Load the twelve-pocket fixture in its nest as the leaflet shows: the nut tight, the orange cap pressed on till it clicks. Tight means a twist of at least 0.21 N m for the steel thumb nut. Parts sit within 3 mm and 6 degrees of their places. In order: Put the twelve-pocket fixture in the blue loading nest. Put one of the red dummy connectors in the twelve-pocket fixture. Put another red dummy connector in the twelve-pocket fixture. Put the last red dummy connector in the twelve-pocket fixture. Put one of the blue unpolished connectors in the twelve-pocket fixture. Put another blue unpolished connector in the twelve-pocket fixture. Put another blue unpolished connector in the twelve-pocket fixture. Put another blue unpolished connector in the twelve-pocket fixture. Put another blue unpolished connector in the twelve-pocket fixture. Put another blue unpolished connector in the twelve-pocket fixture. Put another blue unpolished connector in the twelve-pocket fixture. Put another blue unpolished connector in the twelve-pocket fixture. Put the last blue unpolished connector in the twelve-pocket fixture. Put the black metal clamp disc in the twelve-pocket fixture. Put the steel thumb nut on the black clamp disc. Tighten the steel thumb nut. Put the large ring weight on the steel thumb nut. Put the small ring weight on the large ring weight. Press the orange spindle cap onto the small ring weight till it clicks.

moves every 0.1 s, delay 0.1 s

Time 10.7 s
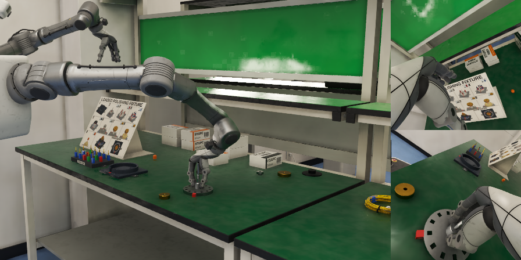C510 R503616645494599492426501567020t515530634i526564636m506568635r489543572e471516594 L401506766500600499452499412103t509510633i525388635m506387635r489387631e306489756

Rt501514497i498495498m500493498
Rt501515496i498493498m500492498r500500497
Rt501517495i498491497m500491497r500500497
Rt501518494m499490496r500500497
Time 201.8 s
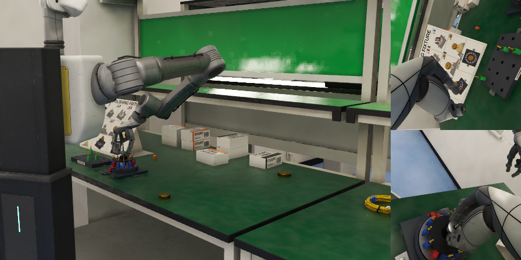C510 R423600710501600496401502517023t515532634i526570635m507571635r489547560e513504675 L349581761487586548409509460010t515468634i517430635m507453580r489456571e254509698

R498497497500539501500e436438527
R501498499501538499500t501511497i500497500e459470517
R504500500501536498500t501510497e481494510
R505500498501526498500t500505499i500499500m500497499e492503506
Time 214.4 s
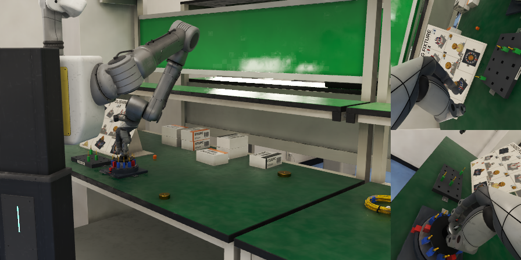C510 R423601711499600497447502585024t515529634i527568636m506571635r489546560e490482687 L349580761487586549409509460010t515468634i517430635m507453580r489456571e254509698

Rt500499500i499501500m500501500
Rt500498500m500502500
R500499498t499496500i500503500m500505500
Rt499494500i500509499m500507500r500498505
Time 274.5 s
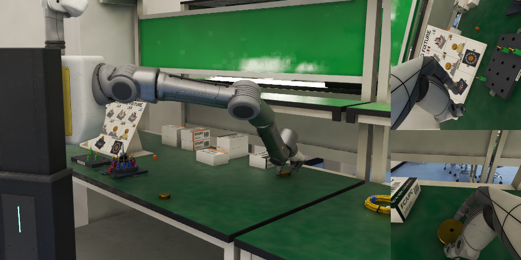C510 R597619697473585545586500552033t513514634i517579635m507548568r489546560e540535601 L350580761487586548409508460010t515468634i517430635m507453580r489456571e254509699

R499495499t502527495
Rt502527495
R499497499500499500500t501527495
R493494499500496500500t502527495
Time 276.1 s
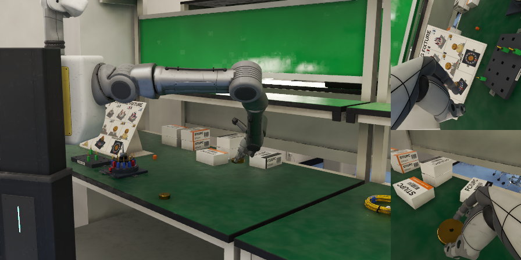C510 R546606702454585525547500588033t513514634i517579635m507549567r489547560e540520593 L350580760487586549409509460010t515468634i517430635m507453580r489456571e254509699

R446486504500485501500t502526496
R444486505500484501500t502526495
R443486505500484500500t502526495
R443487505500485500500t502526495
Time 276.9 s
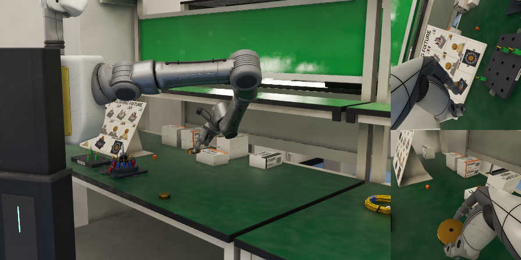C510 R500596706448585503504499600033t513515634i517579635m507549567r489547560e540511603 L350580760487586549409509460010t515468634i517430635m507453580r489456571e254509699

R445488507500485501500t502526495
R446487506499485500500t502526495e498496536
R446486504499485500500t502526495
R446487504500485500500t502526495
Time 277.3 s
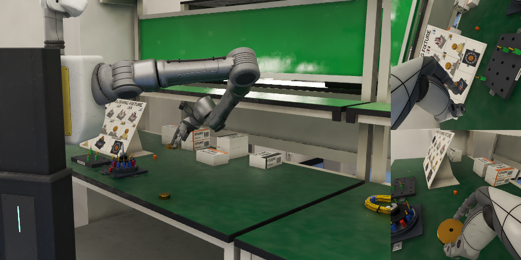C510 R476591708449585491483500599033t513515634i517579635m507549567r489547560e540510616 L350580760487586549409509460010t515468634i517430635m507453580r489456571e254509699

R445487504500485501500t502526495
R445488504500485500500t502526495
R445489505500485500500t502526495
R444491505500485500500t502526495
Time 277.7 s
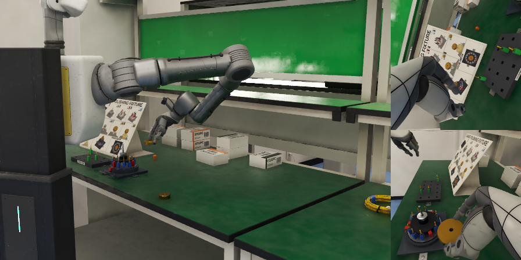C510 R453587710452585480462500592033t513515634i517579635m507549567r489547560e537507633 L350580760487586549409509460010t515468634i517430635m507453580r489456571e254509699

R446493504500486500500t502526495
R452495503500486500500t502526495
R460497503500486501500t502526495
R470500502500488501500t502526495
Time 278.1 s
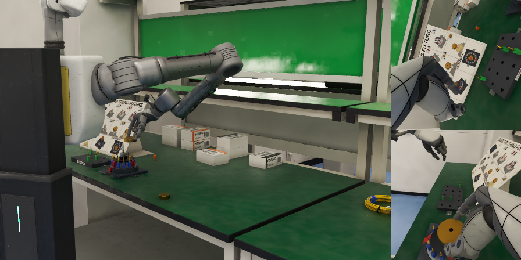C510 R431585712457585470443500582033t513515634i517579635m507549567r489547560e529505654 L349580761487586548409509460010t515468634i517430635m507453580r489456571e254508699

R479502502500491500500t502526495
R490501500501495500500t502526496
R497499499t502526496
Rt503526495
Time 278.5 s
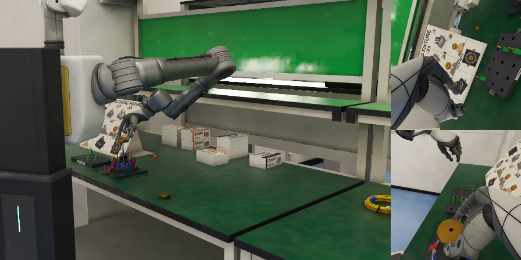C510 R424586713461585466434500575033t513515634i517579635m507549567r489547560e524508663 L349581761487587548409509460010t515468634i517430635m507453580r489456571e254508698

Rt503526495
R501499499t503526495
R502499499t503526495
R504500499t503526495
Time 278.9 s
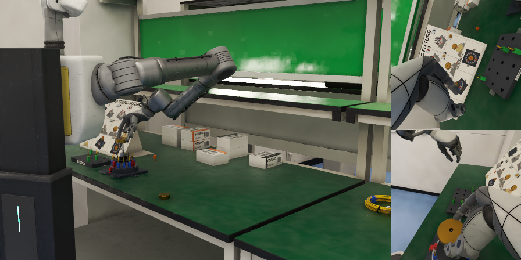C510 R424586713460585466434500575033t513515634i517579635m507549567r489547560e524508663 L349580760487586548409509460010t515468634i517430635m507453580r489456571e254508698

Rt503526495
R502501499t503526495
R501501499t503526495
R500502499t503526495
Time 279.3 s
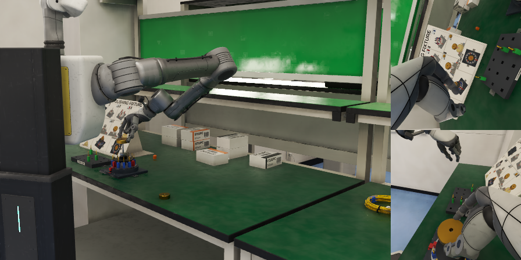C510 R425587713460585466434500575033t513515634i517579635m507549567r489547560e524509663 L349580760487586549409509460010t515468634i517430635m507453580r489456571e254508698

R500503499t503526495
R501504499t503526495
R501505499t503526495
R501505499t503526495
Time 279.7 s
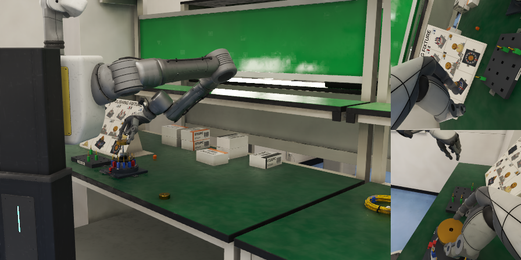C510 R425589713460585466434500575033t513515634i517579635m507549567r489547560e524510663 L349580761487586549409509460010t515468634i517430635m507453580r489456571e254508698

R501503499t503525495
Rt503525495
Rt503525495
Rt503525496
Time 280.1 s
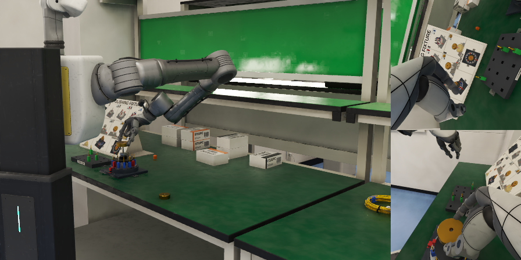C510 R425590713460585466434500575033t513515634i517579635m507549567r489547560e524512663 L349580761487586548409509460010t515468634i517430635m507453580r489456571e254508698

R501500499t503525496
R501506499t503525495
R500513499t503525495
R500514499t503525495
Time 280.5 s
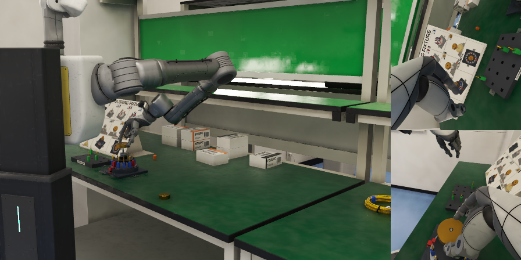C510 R425592713460585466434500575033t513515634i517579635m507549567r489547560e524513663 L349580760487586549409509460010t515468634i517430635m507453580r489456571e254508698

R501511499t503525496
R501507499t503525496
R500504498t503525495
R500502498t503525495
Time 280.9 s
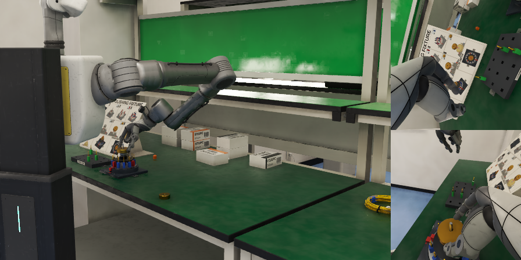C510 R425597713460585466434500575033t513515634i517579635m507549567r489547560e524517664 L349580761487586548409509460010t515468634i517430635m507453580r489456571e254508698

Rt503525495
Rt503525496
Rt503525496
Rt502519497i501482496
Rt500506499i500494499
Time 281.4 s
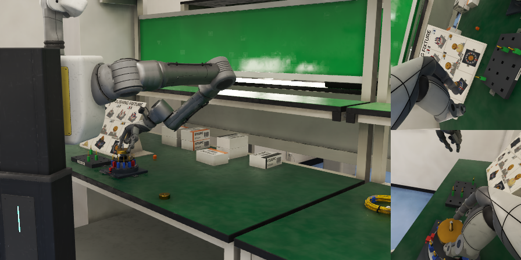C510 R425598713460585466434500575033t513515634i517579635m507549567r489547560e524517664 L349580761487586548409509460010t515468634i517430635m507453580r489456571e254508698

R501499499t500499500i501500500
R501499499i501500500
Ri501500500
Rt500499500i500501500
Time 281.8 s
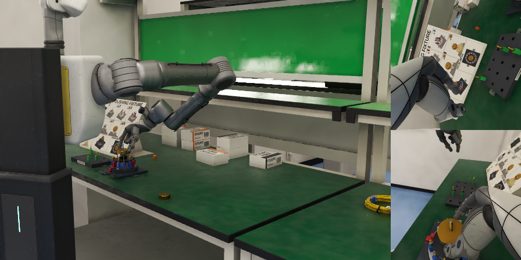C510 R425598713460585466434500575036t512513634i517582636m507549567r489547560e524517664 L349580760487586549409509460010t515468634i517430635m507453580r489456571e254508698

Rt500497500i500502500
Rt499495500i500508500m500499504r500499503
Ri499509500m500498507r500499506
Rt500499500i499506500m500498508r500499506
Rt500501500m500500507r500499506
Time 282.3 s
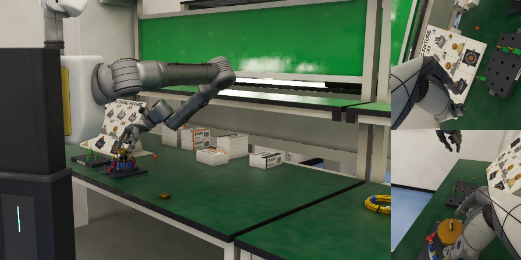C510 R425598713460585466434500575043t512509634i517589636m507547571r489546564e524517664 L349580760487586549409509460010t515468634i517430635m507453580r489456571e254508698

Rm500500505r500498505
Rt500501500
Rm500500502
hold
R501494499
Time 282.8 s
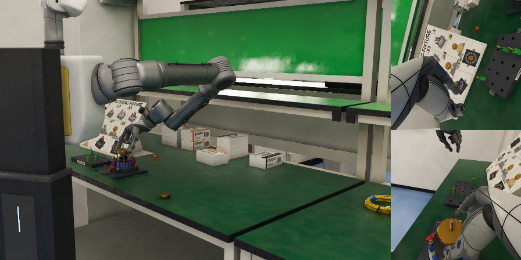C510 R425598713460585466434500575042t512510634i516591636m507547580r489543571e524517664 L349580760487586549409509460010t515468634i517430635m507453580r489456571e254508698

R501488500
R501480500
R501475499
R500482499
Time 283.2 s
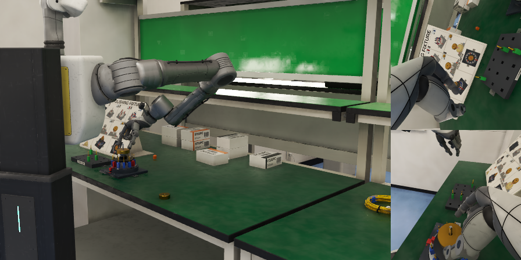C510 R425592713460585466434500575042t512510634i516591636m507547580r489543571e524514663 L349580761487586549409509460010t515468634i517430635m507453580r489456571e254508698

R500493499
hold
hold
hold
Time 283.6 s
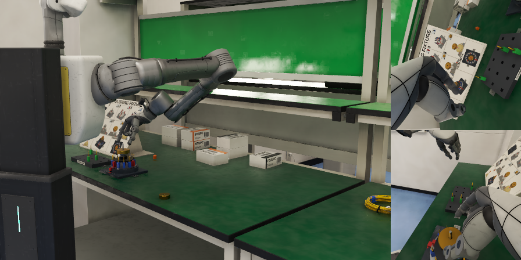C510 R425589713460585466434500575042t512510634i516591636m507547580r489543571e524510663 L349580761487586548409509460010t515468634i517430635m507453580r489456571e254509698

Rt500498500i501503500m499500504
Rt499492501i503511501m499505524
Rt498485500i506514501m498530547
Rt497483499i507517499m499557547
Rt498488498i506510498m500553528
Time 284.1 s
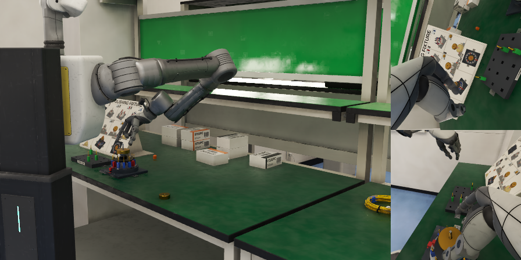C510 R425589713460585466434500575060t511502635i520602637m505553608r489543571e524510663 L349580760487586549409509460010t515468634i517430635m507453580r489456571e254508698

Rm503536507
Rm502515500
hold
R501499497t501504501i500496501m500499500
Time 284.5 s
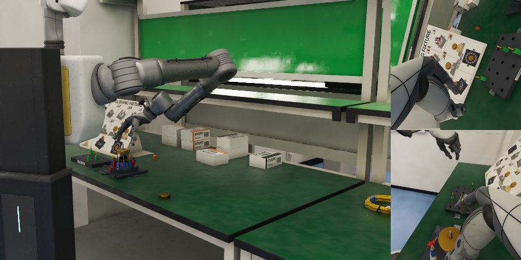C510 R425589713460585466434500575104t509490633i525612635m506609636r489543571e524510663 L349580760487586549409509460010t515468634i517430635m507453580r489456571e254508698

R503500491501496499500t501508501i500492501m500494500
R506501483502492498500t502510501i500490501m500491500
R509503474503487496500t502511500i500490500m500490500e505502492
R511504465504484495500t502510500i500490500m500489500
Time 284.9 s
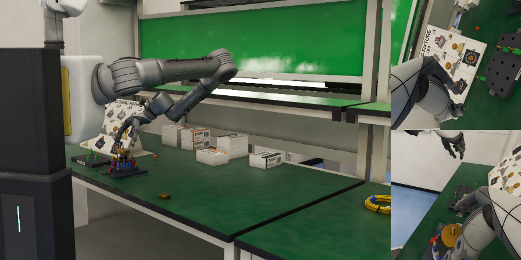C510 R426589710463586465430500572091t510498634i525604636m507606636r489543571e525510661 L349580761487586548409509460010t515468634i517430635m507453580r489456571e254508698

R512504457505483496500t502510500i500490500m500489500
R514504451506482496500t502510500i500490500m500489500
R517504448506482496500t502511500i500490500m500489500
R518505447505482496500t500502500i500500499m500498500
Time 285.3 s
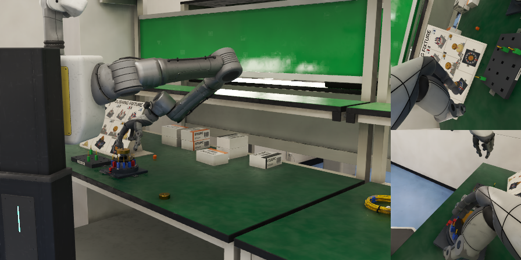C510 R432592693478591465415500553064t512511634i525591636m507592636r489543571e529509654 L349580760487586548409509460010t515468634i517430635m507453580r489456571e254508698

R519506448505482497500t500510499i500496499m500495498r500500499
R520506449506481497500t500499500i500497500m500497500r500500501
R521506450506482498500t499500500i500499500m500499500r500500501
R522506451506482498500t500508499i500495500m500495500r500500499
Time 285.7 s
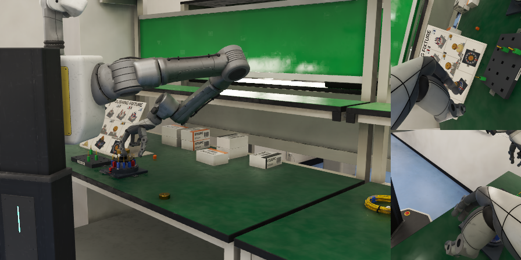C510 R440594671491595470404500529049t513519634i525585635m507585635r489543571e535507641 L349580760487586549409509460010t515468634i517430635m507453580r489456571e254508698

R524507451506482498500t500501500i500499500m500499500r499500500
R526508451506482499500t500506500i500496500m500496500r500500499
R528510453506482499500t499496500i500501500m500502500r500500501
R529511455506482499500
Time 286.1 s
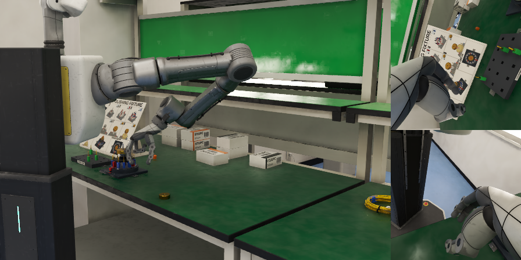C510 R450597651499598478400500504045t514521634i525582635m507582635r489543571e539506624 L349580760487586549409509460010t515468634i517430635m507453580r489456571e254508699

R531512457506482500500i500502500m500502500
R532513460506482501500
R531515466506482501500
R527516473505482501500
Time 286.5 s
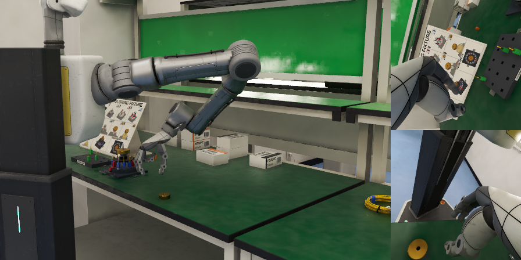C510 R463603633503599489402501478049t513518634i525583635m507584635r489543571e539504604 L350580760487586549409509460010t515468634i517430635m507453580r489456571e254509699

R521517483504485501500
R514515490503489501500
R508509496502494500500
R503503498
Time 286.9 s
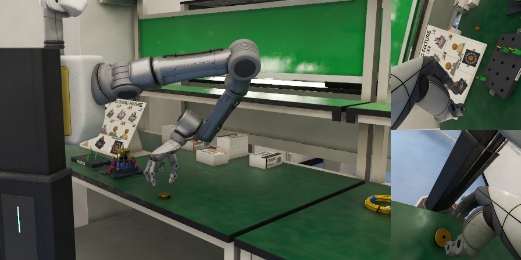C510 R471609625502600496409501460049t513518634i525583635m507584635r489543571e539504598 L350580760487586549409509460010t515468634i517430635m507453580r489456571e254509699

R500500499
hold
hold
hold
